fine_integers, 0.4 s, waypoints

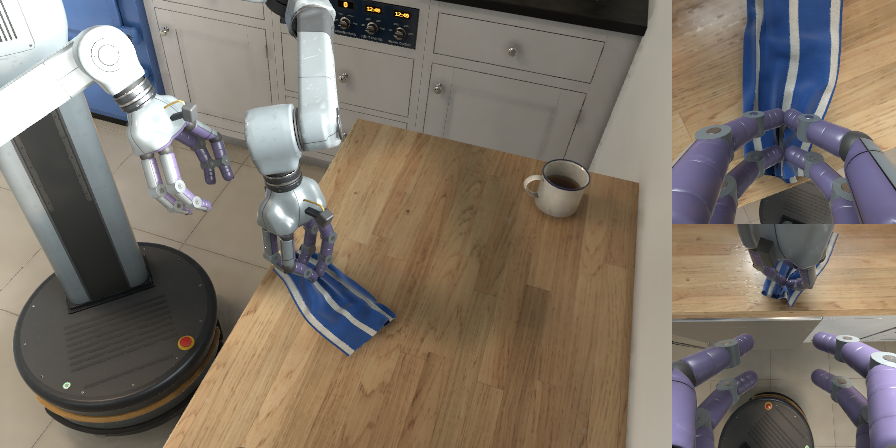R 450 276 1052, 35 35 -87, 71 -70 0, 60, tips 22 -39 176, 22 40 176, -22 40 176, -22 -40 176. L 594 399 943, 21 8 -97, 37 -93 0, 0, tips 22 7 175, 22 -8 176, -22 -9 176, -22 10 176. Camera 1226 173 1757, -63 28 -73, 41 91 0
45046,27634,105211,-26439,-11080,-6954,5966,2211,-3935,17590,2211,3951,17593,-2211,3973,17578,-2211,-3977,17585,59362,39911,94341,-30234,-5796,-3472,0,2206,707,17544,2211,-763,17560,-2211,-885,17584,-2211,1025,17575

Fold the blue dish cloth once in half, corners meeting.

45102,27618,105220,-26443,-11076,-6953,5989,2211,-3946,17644,2211,3986,17599,-2211,3964,17585,-2211,-4002,17590,59394,39900,94348,-30327,-5849,-3515,1956,2206,1898,17561,2211,-1940,17559,-2211,-2050,17569,-2211,2021,17584
